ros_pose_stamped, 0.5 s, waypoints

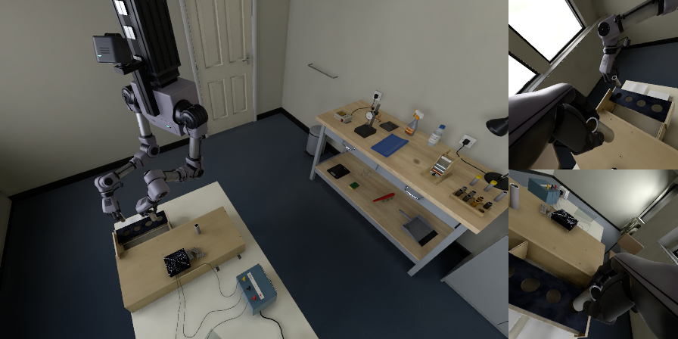R 464 -138 995, 1 0 -100, 57 82 0, 20, tips 15 30 124, 22 65 125, 5 65 125, -12 43 55, -28 40 51. L 409 160 1182, 0 0 -100, -57 82 0, 20, tips 15 -29 124, 22 -64 125, 5 -64 125, -12 -43 56, -28 -40 50. Base. Camera 718 994 2192, -60 -38 -71, -53 85 -1
right_pose: {position: {x: 0.4637, y: -0.1380, z: 0.9950}, orientation: {x: 0.300, y: 0.954, z: 0.001, w: 0.005}}
right_gripper: {position: 0.0202}
right_thumb: {thumb_x: 0.0147, thumb_y: 0.0300, thumb_z: 0.1236}
right_index: {index_x: 0.0221, index_y: 0.0652, index_z: 0.1249}
right_middle: {middle_x: 0.0050, middle_y: 0.0653, middle_z: 0.1246}
right_ring: {ring_x: -0.0118, ring_y: 0.0426, ring_z: 0.0554}
right_little: {little_x: -0.0277, little_y: 0.0399, little_z: 0.0505}
left_pose: {position: {x: 0.4094, y: 0.1598, z: 1.1821}, orientation: {x: 0.300, y: -0.954, z: -0.001, w: 0.001}}
left_gripper: {position: 0.0200}
left_thumb: {thumb_x: 0.0152, thumb_y: -0.0288, thumb_z: 0.1240}
left_index: {index_x: 0.0220, index_y: -0.0638, index_z: 0.1251}
left_middle: {middle_x: 0.0050, middle_y: -0.0637, middle_z: 0.1252}
left_ring: {ring_x: -0.0118, ring_y: -0.0430, ring_z: 0.0559}
left_little: {little_x: -0.0278, little_y: -0.0402, little_z: 0.0503}
base: {forward: 0.0000, left: 0.0000, turn_left: 0.000}

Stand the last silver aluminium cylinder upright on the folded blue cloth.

right_pose: {position: {x: 0.4101, y: -0.1598, z: 1.1826}, orientation: {x: 0.299, y: 0.954, z: 0.001, w: 0.001}}
right_gripper: {position: 0.0055}
right_thumb: {thumb_x: 0.0167, thumb_y: 0.0481, thumb_z: 0.1176}
right_index: {index_x: 0.0212, index_y: 0.0561, index_z: 0.1227}
right_middle: {middle_x: 0.0050, middle_y: 0.0566, middle_z: 0.1214}
right_ring: {ring_x: -0.0116, ring_y: 0.0426, ring_z: 0.0553}
right_little: {little_x: -0.0273, little_y: 0.0391, little_z: 0.0510}
left_pose: {position: {x: 0.4096, y: 0.1596, z: 1.1823}, orientation: {x: 0.300, y: -0.954, z: -0.001, w: 0.001}}
left_gripper: {position: 0.0050}
left_thumb: {thumb_x: 0.0162, thumb_y: -0.0488, thumb_z: 0.1180}
left_index: {index_x: 0.0210, index_y: -0.0541, index_z: 0.1221}
left_middle: {middle_x: 0.0050, middle_y: -0.0530, middle_z: 0.1214}
left_ring: {ring_x: -0.0117, ring_y: -0.0431, ring_z: 0.0559}
left_little: {little_x: -0.0276, little_y: -0.0402, little_z: 0.0503}
